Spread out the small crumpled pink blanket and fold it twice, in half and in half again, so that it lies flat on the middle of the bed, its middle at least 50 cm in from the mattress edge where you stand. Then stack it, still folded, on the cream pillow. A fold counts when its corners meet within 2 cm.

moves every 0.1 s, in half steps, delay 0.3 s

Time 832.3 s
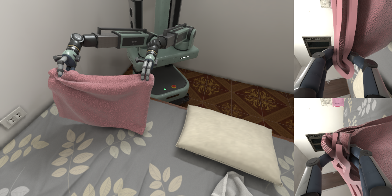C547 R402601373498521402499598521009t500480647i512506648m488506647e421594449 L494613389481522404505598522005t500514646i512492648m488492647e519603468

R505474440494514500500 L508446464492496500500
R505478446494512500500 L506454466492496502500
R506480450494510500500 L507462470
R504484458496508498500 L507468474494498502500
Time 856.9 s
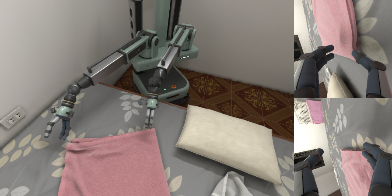C547 R384663337480542411509591541101t500441646i512558647m488558647e412635411 L499676362487561422510579560043t500530645i512470647m488470647e518637433

R497502484496506502500t500496500i500505500m500504500
R497502484496504502500t500496500i500505500m500504500
R497502486496504502500t500496500i500504500m500505500
R497504486496504500500t500496500i500504500m500505500
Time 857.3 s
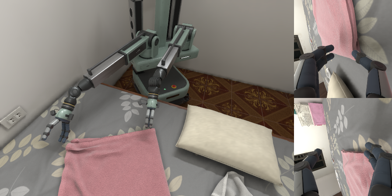C547 R384664334477540411510592538109t500436646i512562647m488562647e412637409 L499676362487561422510579560043t500530645i512470647m488470647e518637433

R497504486496506500500t500495500i500504500m500505500
R497504486t500496500i500504500m500504500
R499508488498504502500t500497500i500503500
R502510490t500497500i500503500m500502500
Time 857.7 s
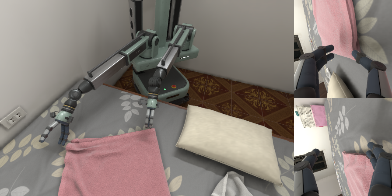C547 R383665331474537411510593536120t500431646i512568647m488569647e413639407 L499676362487561422510579560043t500530645i512470647m488470647e518637433

R504510494
R504510496
hold
hold
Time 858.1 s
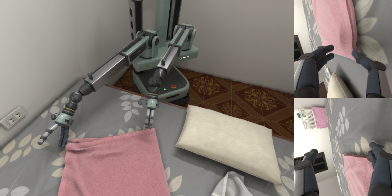C547 R383667329472536411511593535126t500426645i512573647m488572647e413641404 L499676362487561422510579560043t500530645i512470647m488470647e518637433

hold
hold
R508498496
R516498493
R522498493
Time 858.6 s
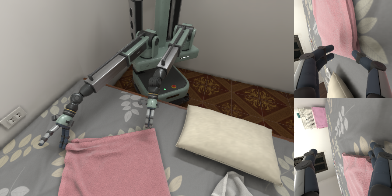C547 R383668329472536411510593535126t500425645i512573647m488573647e414643404 L499676362487561422510579560043t500530645i512470647m488470647e518637433

R522498497
R522498499
R520498499
R516496499
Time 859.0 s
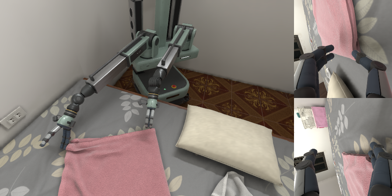C547 R386668328472536411510593535126t500425645i512573647m488573647e416643403 L499676362487561422510579560043t500530645i512470647m488470647e518637433

hold
R504496500
hold
hold
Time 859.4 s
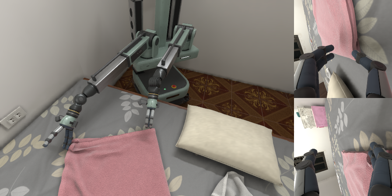C547 R388668328472536411510593535126t500425645i512573647m488573647e418643403 L499676362487561422510579560043t500530645i512470647m488470647e518637433

R502504500
R502512500
R502512500
hold
R500500506
R500498510
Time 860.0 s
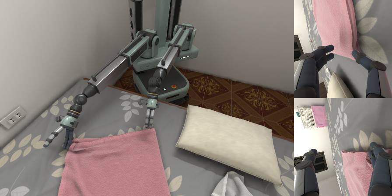C547 R388669328472536411511593535126t500425645i512573647m488573647e419644403 L499676362487561422510579560043t500530645i512470647m488470647e518637433

R499498514
R499498516
R499498518
R499498520
